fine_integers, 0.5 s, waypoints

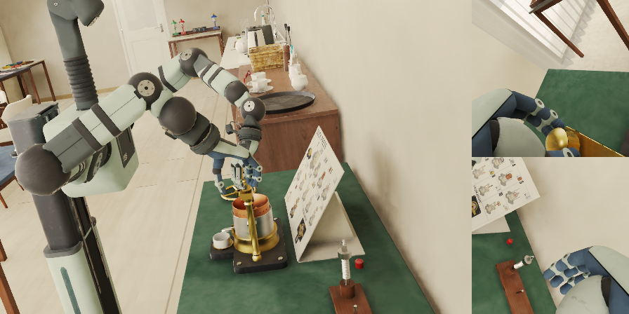R 451 -370 381, 0 0 -100, 91 42 0, 49, tips 12 8 104, 17 70 106, 4 70 105, -11 70 102. L 451 -101 264, 1 1 -100, 43 90 1, 22, tips 16 -19 105, 20 -53 105, 5 -55 105, -9 -36 47. Base. Camera 517 -1233 759, -6 94 -34, 99 1 -15
45129,-37014,38093,16948,26448,14,4888,1229,834,10431,1737,6976,10560,360,6988,10545,-1082,7032,10173,45105,-10108,26369,6941,30567,136,2201,1643,-1946,10461,2001,-5330,10485,501,-5485,10480,-864,-3610,4718,0,0,0

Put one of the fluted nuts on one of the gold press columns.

45153,-37037,38076,16951,26448,10,4864,1235,841,10433,1738,7042,10562,359,7002,10543,-1085,7088,10175,45184,-10222,26272,6937,30579,152,3488,1464,-1285,10477,2028,-6345,10501,508,-6284,10487,-864,-3510,4918,4,-2,-1
